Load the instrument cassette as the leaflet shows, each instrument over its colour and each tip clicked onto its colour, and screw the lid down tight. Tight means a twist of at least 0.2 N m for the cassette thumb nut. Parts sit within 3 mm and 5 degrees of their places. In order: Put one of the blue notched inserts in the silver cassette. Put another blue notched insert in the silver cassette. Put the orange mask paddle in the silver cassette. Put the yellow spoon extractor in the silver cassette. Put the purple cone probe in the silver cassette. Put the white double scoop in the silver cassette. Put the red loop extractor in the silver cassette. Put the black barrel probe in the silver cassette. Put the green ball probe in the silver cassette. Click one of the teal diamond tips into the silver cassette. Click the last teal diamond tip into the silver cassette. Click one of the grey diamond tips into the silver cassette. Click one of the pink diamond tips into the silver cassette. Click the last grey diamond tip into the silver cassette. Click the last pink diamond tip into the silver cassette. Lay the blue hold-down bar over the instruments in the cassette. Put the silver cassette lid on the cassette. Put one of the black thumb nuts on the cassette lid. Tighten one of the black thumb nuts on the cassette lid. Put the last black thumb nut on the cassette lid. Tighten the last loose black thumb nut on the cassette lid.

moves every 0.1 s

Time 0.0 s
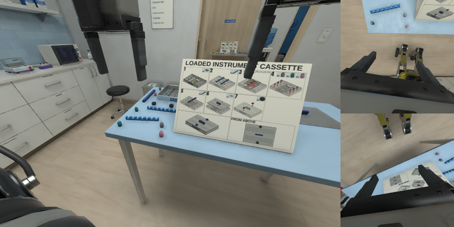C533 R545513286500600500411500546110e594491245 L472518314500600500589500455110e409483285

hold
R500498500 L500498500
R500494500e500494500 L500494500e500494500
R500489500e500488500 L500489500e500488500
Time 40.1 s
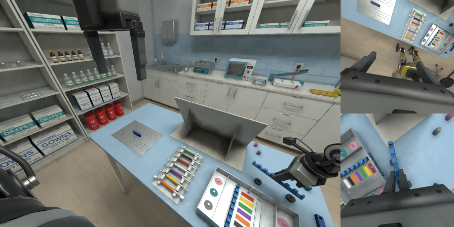C533 R602613304486596526587499550011e622533224 L472518314500600500589500455110e409482285

R474499475499533501500e504489485
R474499475499533501500e503501489
R474500474500534501500
R474499473500535500500
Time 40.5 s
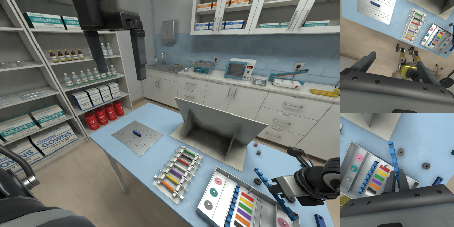C533 R591613293499596530600500503011e624532219 L472518314500600500589500454110e409482284

R474499473500535500500
R474500474500534500500
R477502477500530501500
R481504481500525501500
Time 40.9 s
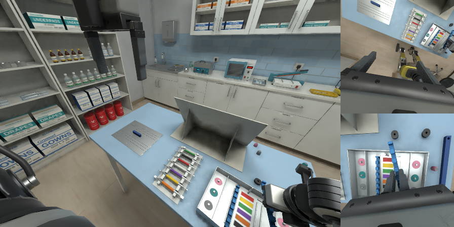C533 R580613282513595527589500455011e623535222 L472518314500600500589500455110e409482285

R486507485499519500500e496506515
R490509489499513500500
R494508494500507500500
R498505498500503500500
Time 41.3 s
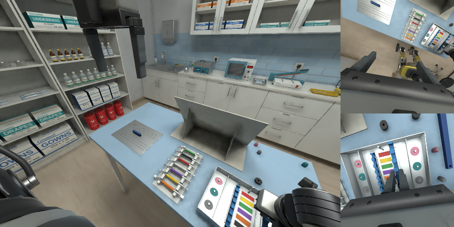C533 R575615277519595523578500438011e621537227 L472517314500600500589500455110e410482284

R499503499
R500501500
hold
hold
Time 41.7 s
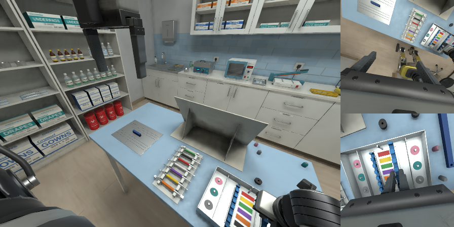C533 R575616276519596523578500437011e621538227 L472517314500600500589500455110e410482284

R501509500
R501519500
R500524500501500500500
R500524500
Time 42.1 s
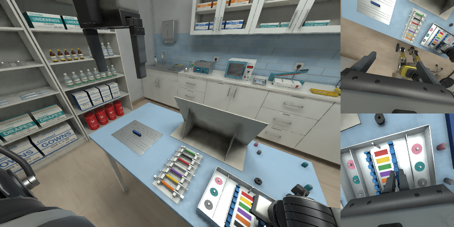C533 R575624277519595523578500437011e621542228 L472517314500600500589500455110e410482284

R500519500
R500511500e498503503
R500506500
R499505499
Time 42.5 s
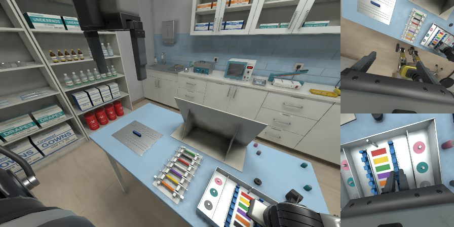C533 R575629277519595524578500437012e620545229 L472518314500600500589500454110e410482285

R500504499499500501500
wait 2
R499503500
R499502500
hold
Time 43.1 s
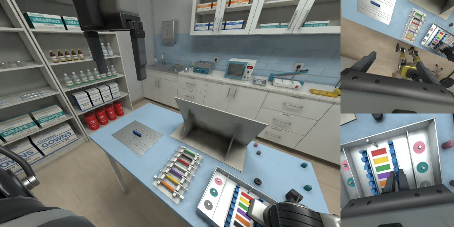C533 R575629277519595524578500437011e620545229 L472518314500600500589500455110e409483285

R499502500
hold
R500502499
R501502498
hold
R500502498
R499502498
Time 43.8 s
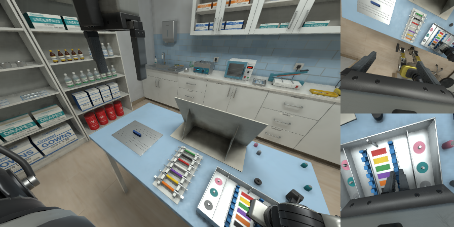C533 R575629277519595524578500437011e620545229 L472518314500600500589500455110e410482285

R499502499
R500502500
hold
R501502501
hold
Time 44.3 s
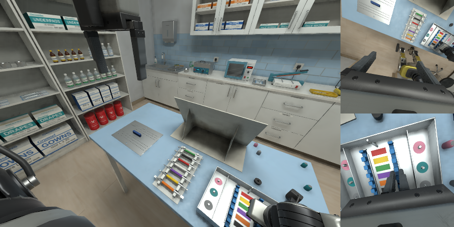C533 R575629277519595524578500437011e620545229 L472518314500600500589500455110e410482285

R500502500
R500503499
R500504499
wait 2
R500501499
R500499498
hold
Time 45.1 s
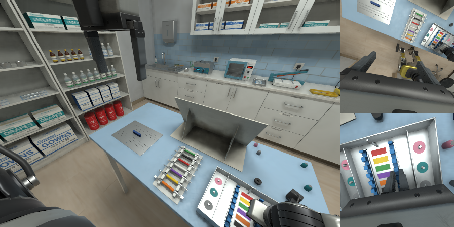C533 R575629276519595524578500437011e620545228 L472518314500600500589500455110e409482284

hold
R500500500
R500501500
R500503500
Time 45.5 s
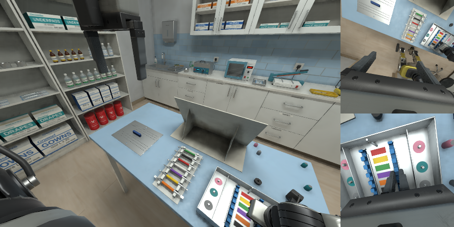C533 R575629276519595523578500437011e620545228 L472518314500600500589500455110e409482284

R500504500
hold
hold
hold
R500501500500500500514
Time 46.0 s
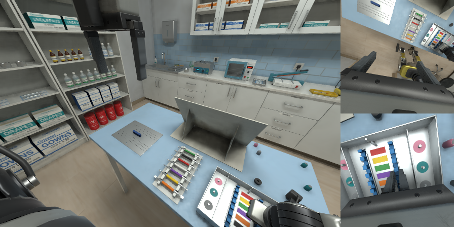C533 R575629276518596523578500437011e620546229 L472518314500600500589500455110e409482284

R500501500500500500511
hold
R500498500
R500490500
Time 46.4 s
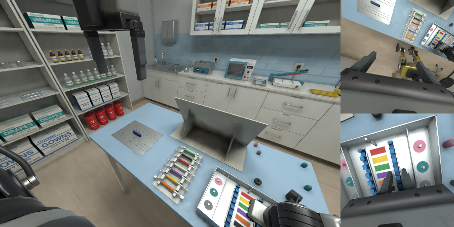C533 R575629276518596523578500437026e620546229 L472518314500600500589500455110e409482284

R501481500
R503472498500502500500e504483494
R507466494499506501500e506479488
R517471485498513502500e510482474
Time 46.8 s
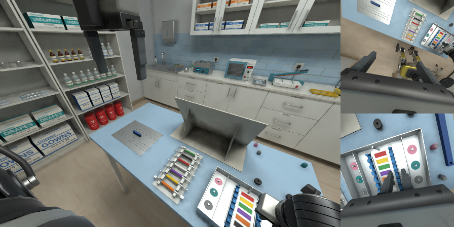C533 R577616274519596521573501432022e622539225 L472518314500600500589500455110e410482284

R528479476497520503500e510487463
R538483468496527505500
R544484463495532507500
R545485460496534508500
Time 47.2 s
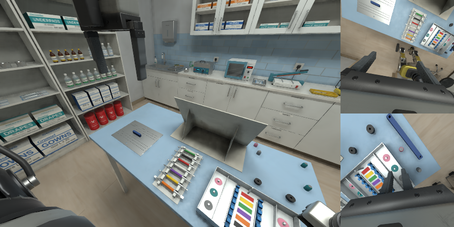C533 R594609260516598508539501408022e626535203 L472518314500600500589500455110e409483285

R546485460497535507500
R545485461498534507500
R544485463499533508500
R538487468500529507500
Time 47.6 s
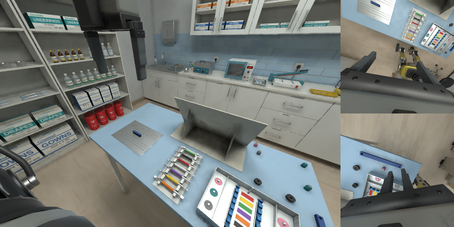C533 R613602243506600500489501401022e621535175 L472518314500600500589500455110e409483285

R532489474500524505500
R524492481500518504500
R517495486500513503500
R510497492500508501500
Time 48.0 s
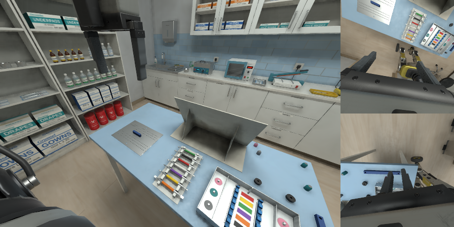C533 R623599235500600500464500407022e616536165 L472518314500600500589500455110e409483285

R505498496500504500500
hold
hold
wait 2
L498501502500498500500
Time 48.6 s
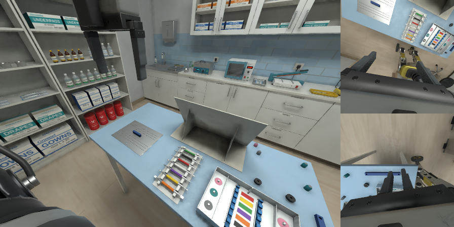C533 R623599235500600500463500407022e615536164 L472518314500600500589500455110e409482285

L494503504500495500500
L489505507500492499500
L485507509501489498500
L482509511501486498500
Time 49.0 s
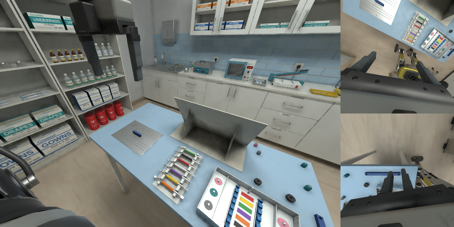C533 R623599235500600500463500407022e615536164 L468520317502600501594499465110e406485284

L479512512500483498500e486512495
L476516513499481498500e484514495
L474520514499479498500e482518497
L473525514498477497500e481523498
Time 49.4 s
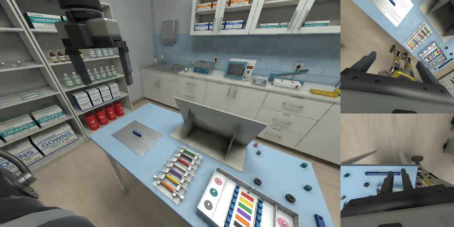C533 R623599235500600500463500407022e615536164 L458527322505600501600495493110e399492283

L474529513497476497500e481527498
L476534511496475498500e482529500
L479538509495475498500e483533502
L484543508494476498500e485536504
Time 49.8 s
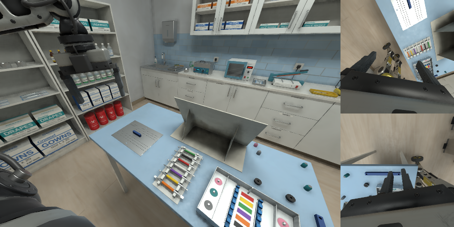C533 R623599235500600500463500407022e615536164 L447541327510599497595492530110e390506283

L490546506494477498500e489537506
L497548503493479499500e492538508
L504550500492481500500e496539511
L512551498492482501500e500539514
